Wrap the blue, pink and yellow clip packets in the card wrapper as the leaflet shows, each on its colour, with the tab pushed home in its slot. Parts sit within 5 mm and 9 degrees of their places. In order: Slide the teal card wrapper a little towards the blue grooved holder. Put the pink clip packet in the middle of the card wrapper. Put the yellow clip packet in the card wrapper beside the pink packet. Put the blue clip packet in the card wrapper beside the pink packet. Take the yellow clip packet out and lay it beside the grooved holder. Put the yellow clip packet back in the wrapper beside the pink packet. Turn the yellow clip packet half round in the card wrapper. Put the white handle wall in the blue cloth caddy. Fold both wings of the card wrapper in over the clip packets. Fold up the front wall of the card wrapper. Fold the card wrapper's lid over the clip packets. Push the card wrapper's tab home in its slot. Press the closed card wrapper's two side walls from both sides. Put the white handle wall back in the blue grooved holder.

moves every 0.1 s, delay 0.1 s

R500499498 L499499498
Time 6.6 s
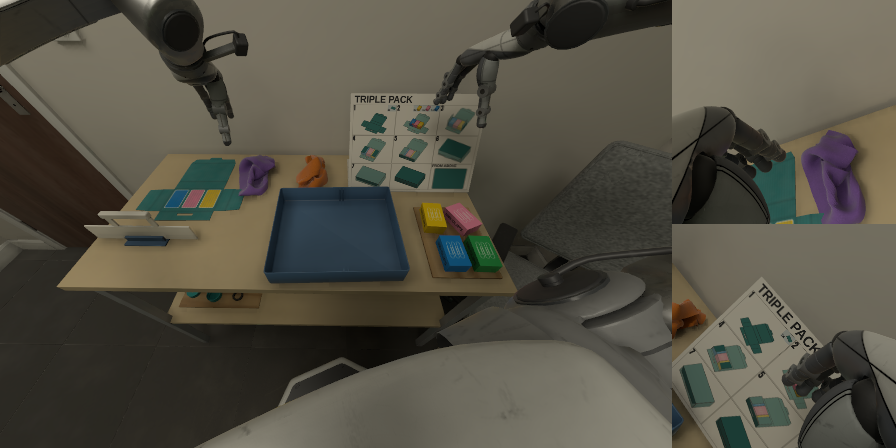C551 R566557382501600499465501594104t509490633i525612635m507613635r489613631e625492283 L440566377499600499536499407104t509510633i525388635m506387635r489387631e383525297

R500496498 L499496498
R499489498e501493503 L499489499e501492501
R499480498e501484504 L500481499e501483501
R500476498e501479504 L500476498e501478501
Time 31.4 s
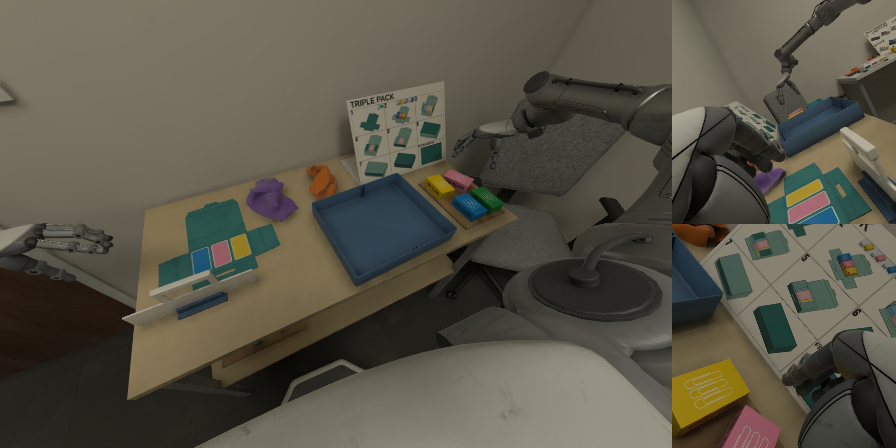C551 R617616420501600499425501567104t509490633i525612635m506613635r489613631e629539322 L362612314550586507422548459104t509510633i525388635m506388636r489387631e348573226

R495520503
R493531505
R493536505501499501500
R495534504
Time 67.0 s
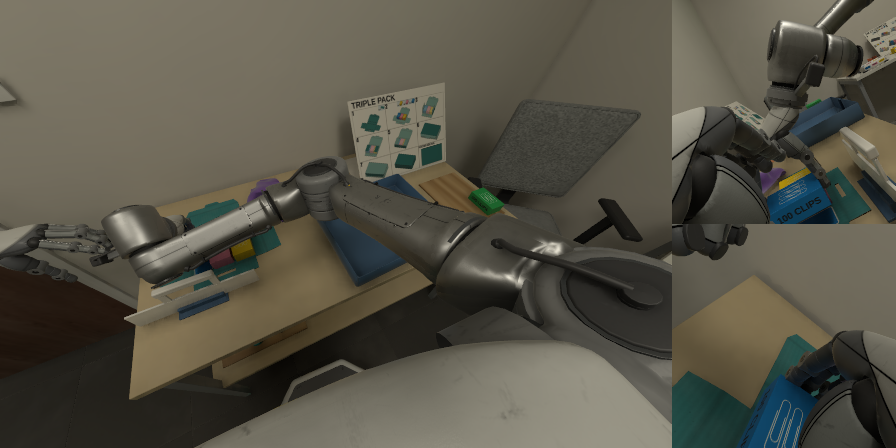C551 R398631339501600499455501589089t510500635i525604636m507605636r489604632e497576339 L363612315550586507423549459104t509510633i525388635m506388636r489387631e349573226

Rt496529500
Rt496529500r500493501
Rt496529500
R503498501t496530500
Rt496530500i499485502
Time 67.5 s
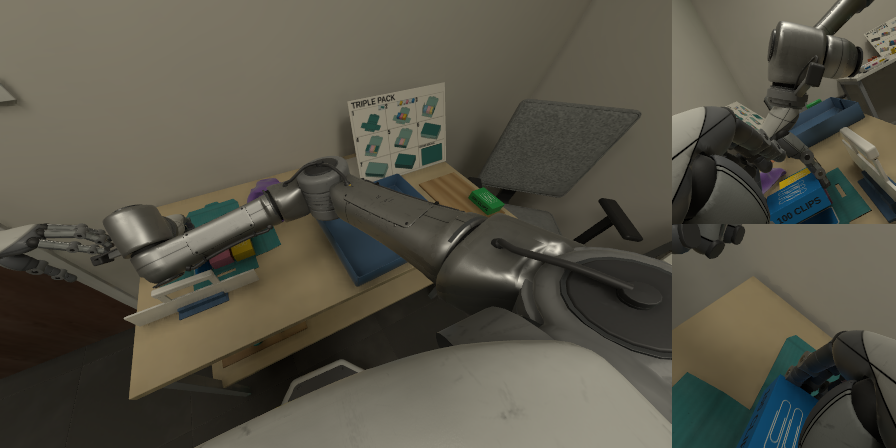C551 R398631339500600499455501589089t510499635i525604636m507604636r489604632e497576340 L363612315550586507423549459104t509510633i525388635m506388636r489387631e349573226

Rt496530500
R501499499t496530500
Rt496530499
R501503499t495530499
R501512500500500499500t495530499
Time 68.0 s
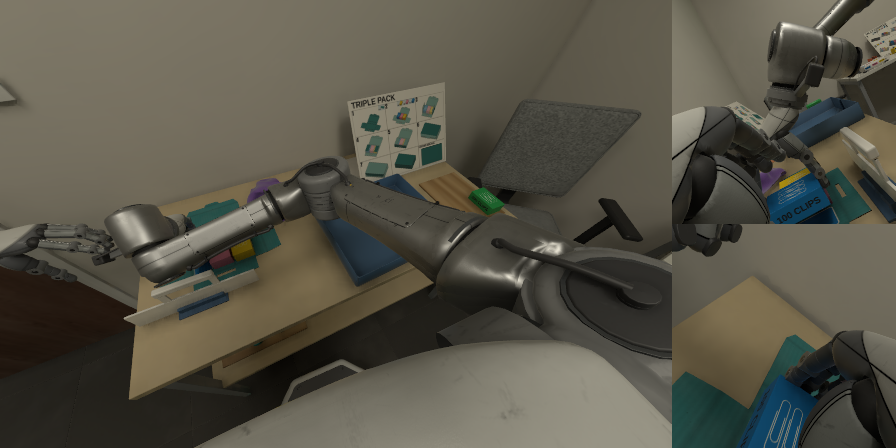C551 R398632339500600499455501589089t510500634i525604636m507604636r489604632e497577340 L363612315550586507423549459104t509510633i525388635m506388636r489387631e349573227

R501518500t495530500
R502520499t495530500
R503517499t495530500
R504511501t495530499
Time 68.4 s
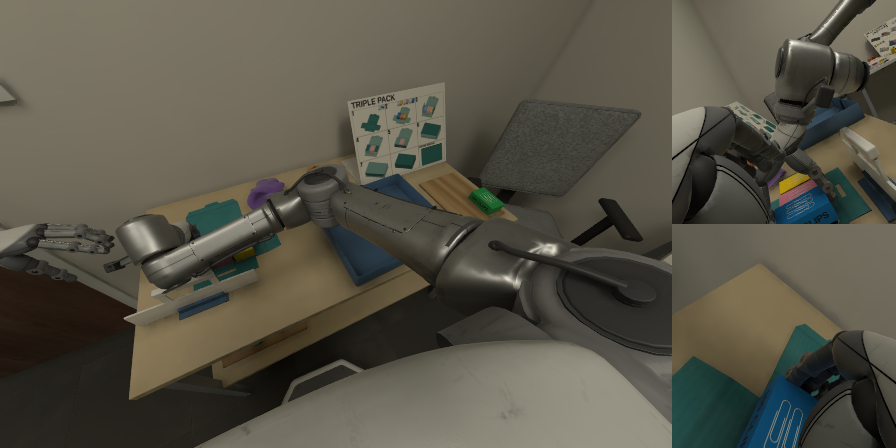C551 R398640339502600499455501589089t510499635i525604636m507604636r489604632e497581338 L363612315550586507423549459104t509510633i525388635m506388636r489387631e349573226

R504506501t495530499
Rt495530499
Rt495530500
Rt495529500m500493501
